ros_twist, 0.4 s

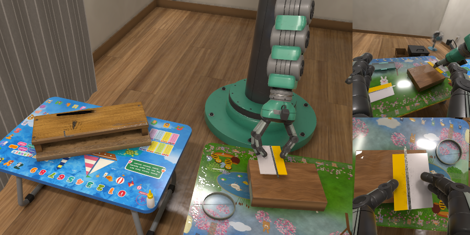R 641 240 388, 47 18 -87, 48 -87 8, 44, tips 0 -31 145, 12 24 145, -12 37 147. L 409 429 537, 99 -2 -17, -1 -99 11, 126, tips 0 75 145, 12 -74 147, -12 -74 147. Camera 1391 395 1055, -67 -43 -61, -54 84 1

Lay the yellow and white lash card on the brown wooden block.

right_twist: {linear: {x: 0.001, y: 0.004, z: -0.017}, angular: {x: 0.00, y: 0.00, z: 0.02}}
right_gripper: {position: 0.030}
right_thumb: {thumb_x: 0.000, thumb_y: 0.000, thumb_z: 0.000}
right_index: {index_x: 0.000, index_y: 0.000, index_z: 0.000}
right_middle: {middle_x: 0.000, middle_y: 0.000, middle_z: 0.000}
left_twist: {linear: {x: 0.000, y: 0.000, z: 0.000}, angular: {x: 0.00, y: 0.00, z: 0.00}}
left_gripper: {position: 0.126}
left_thumb: {thumb_x: 0.000, thumb_y: 0.000, thumb_z: 0.000}
left_index: {index_x: 0.000, index_y: 0.000, index_z: 0.000}
left_middle: {middle_x: 0.000, middle_y: 0.000, middle_z: 0.000}
